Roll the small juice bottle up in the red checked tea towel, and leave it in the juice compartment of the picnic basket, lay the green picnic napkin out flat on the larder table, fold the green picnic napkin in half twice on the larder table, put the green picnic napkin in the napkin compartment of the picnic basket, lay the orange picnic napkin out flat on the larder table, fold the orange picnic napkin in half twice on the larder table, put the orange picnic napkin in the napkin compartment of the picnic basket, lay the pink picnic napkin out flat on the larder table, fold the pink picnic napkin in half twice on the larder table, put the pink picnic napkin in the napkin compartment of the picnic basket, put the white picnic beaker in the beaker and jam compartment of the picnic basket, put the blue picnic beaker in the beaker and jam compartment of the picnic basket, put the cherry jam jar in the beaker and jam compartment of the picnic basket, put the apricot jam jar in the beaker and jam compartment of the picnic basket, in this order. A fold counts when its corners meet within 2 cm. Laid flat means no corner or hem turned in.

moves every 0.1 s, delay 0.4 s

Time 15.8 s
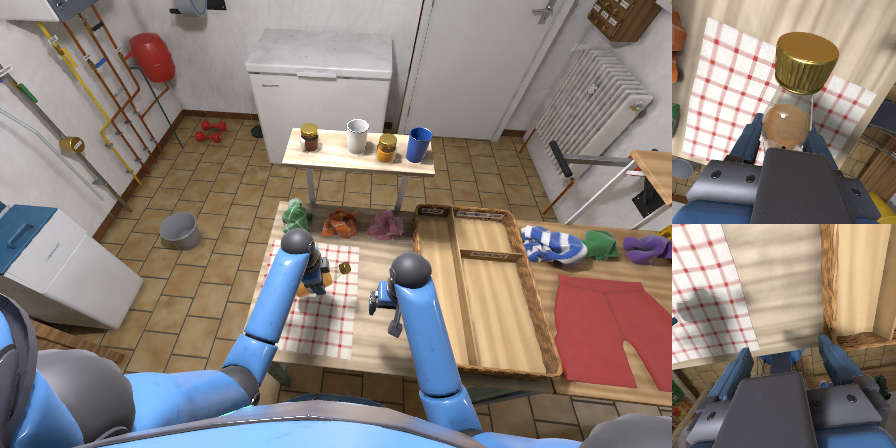C553 R537686319500600500599500489094e554653245 L488701346516599503507502400056e453651269 E506554

L485515492500504517500
L486515492501504516500
L486514493501504515500
L486512494500504514500
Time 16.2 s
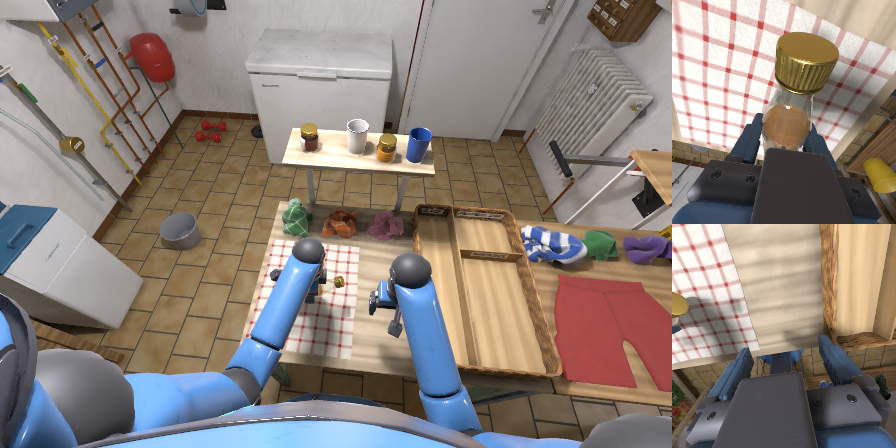C553 R537686319500600500599500489094e554653245 L480709342488599502498501400056e454651268 E506554

L489509495500503512500
L492506496500502509500
L495502498500501505500
hold
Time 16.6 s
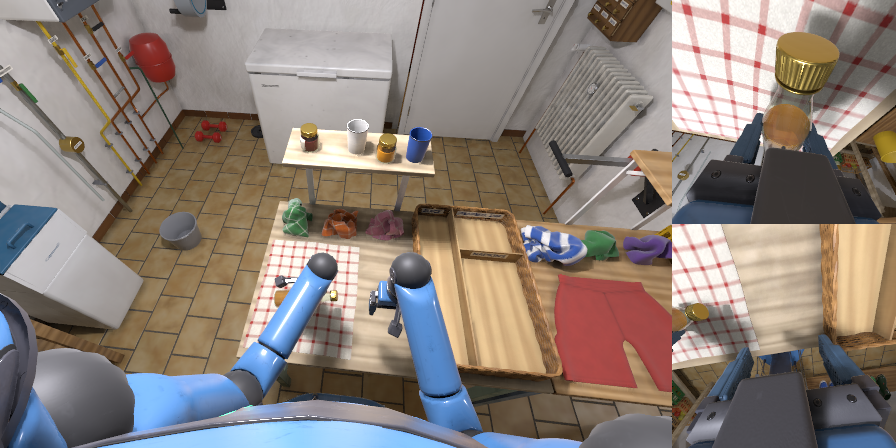C553 R537686319500600500599500489094e554653245 L473717339464593504492501400056e455651267 E506554

L500499500500500501500
hold
hold
hold
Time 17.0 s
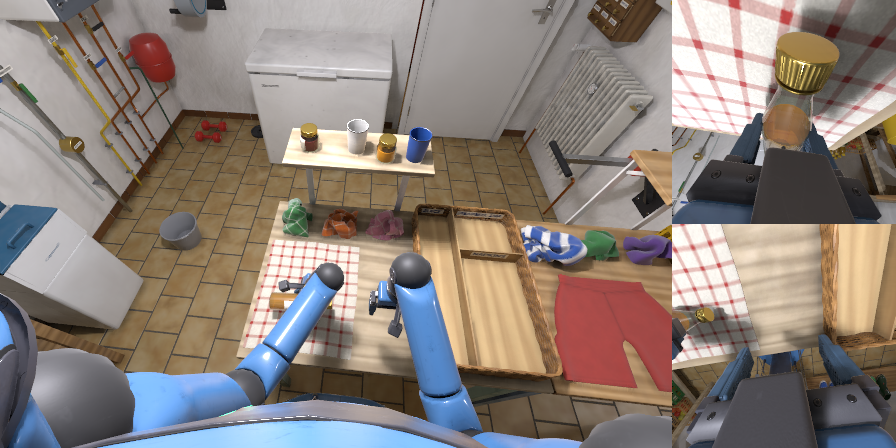C553 R537686319500600500599500489094e554653245 L470719338454589505489500401056e455651268 E506554

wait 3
L501499500
L501501502
L500502503
L500502504
L500502504
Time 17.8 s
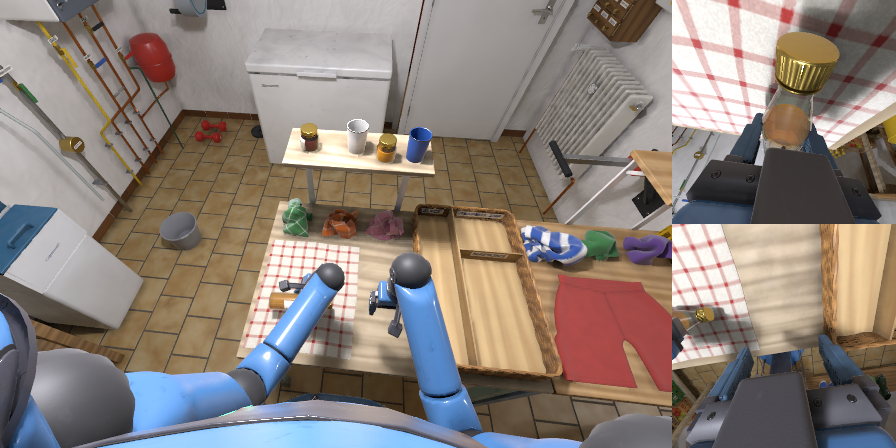C553 R537686319500600500599500489094e554653245 L470719338454588505489500401056e456651268 E506554

L500503503
L501503502
L501503501
L501504500
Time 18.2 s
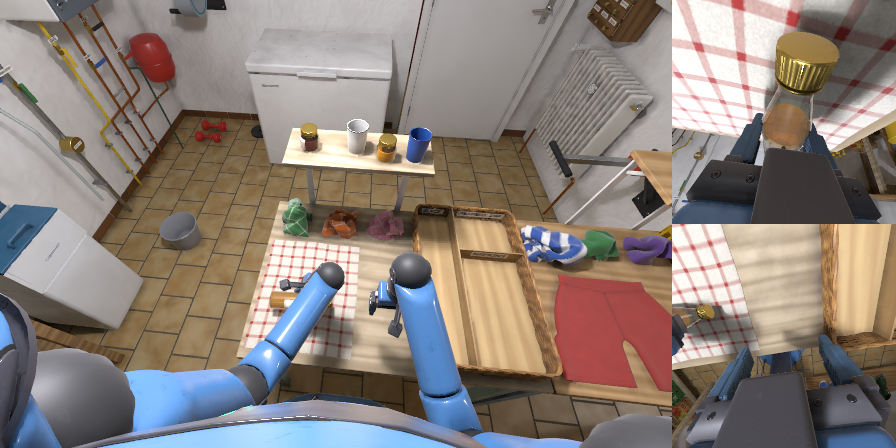C553 R537686319500600500599500489094e554653245 L470721340454588505489500401056e456651269 E506554

L501504500
L501504500
L500504500
L500503499
